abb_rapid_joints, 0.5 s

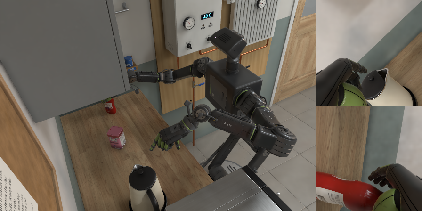R joints 42 47 -18 84 37 -55 -48, 650 -462 1041, 51 -60 -62, 76 65 1, 85, tips 15 -2 125, 21 97 125, 4 98 125, -12 99 122, -27 98 106. L joints 128 65 -105 111 78 -62 43, 524 272 1220, 27 -3 -96, -95 14 -27, 72, tips 15 13 123, 15 -106 124, 6 -44 74, -10 -40 66, -22 -39 59. Torso joints 463. Base. Camera 735 930 2002, -23 -75 -62, -93 36 -9
T_ROB_R: MoveAbsJ [41.8,46.5,-18.2,83.8,37.0,-55.0,-48.4], vmax, fine, tool0;
T_ROB_R: g_MoveTo 84.7;
T_ROB_R: Set_thumb [15.2,-2.2,124.7];
T_ROB_R: Set_index [20.9,97.2,125.4];
T_ROB_R: Set_middle [3.9,97.9,124.8];
T_ROB_R: Set_ring [-12.3,99.2,121.6];
T_ROB_R: Set_little [-27.3,97.7,105.8];
T_ROB_L: MoveAbsJ [127.7,65.4,-104.6,111.1,77.6,-61.7,42.9], vmax, fine, tool0;
T_ROB_L: g_MoveTo 72.4;
T_ROB_L: Set_thumb [15.4,12.7,122.7];
T_ROB_L: Set_index [15.2,-105.7,123.7];
T_ROB_L: Set_middle [6.1,-43.5,74.2];
T_ROB_L: Set_ring [-9.5,-39.9,66.0];
T_ROB_L: Set_little [-21.7,-39.0,59.4];
Set_torso [462.5];
Set_base [0.0,0.0,0.0];

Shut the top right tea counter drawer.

T_ROB_R: MoveAbsJ [41.8,46.5,-18.2,83.7,37.0,-54.9,-48.5], vmax, fine, tool0;
T_ROB_R: g_MoveTo 72.9;
T_ROB_R: Set_thumb [15.1,1.4,124.1];
T_ROB_R: Set_index [21.0,90.5,125.5];
T_ROB_R: Set_middle [3.8,90.4,125.3];
T_ROB_R: Set_ring [-12.3,90.7,121.7];
T_ROB_R: Set_little [-27.3,91.8,108.2];
T_ROB_L: g_MoveTo 71.9;
T_ROB_L: Set_thumb [15.5,12.8,122.8];
T_ROB_L: Set_index [15.1,-105.8,123.9];
T_ROB_L: Set_middle [6.6,-43.9,74.2];
T_ROB_L: Set_ring [-9.7,-39.8,65.5];
T_ROB_L: Set_little [-21.5,-38.9,59.4];
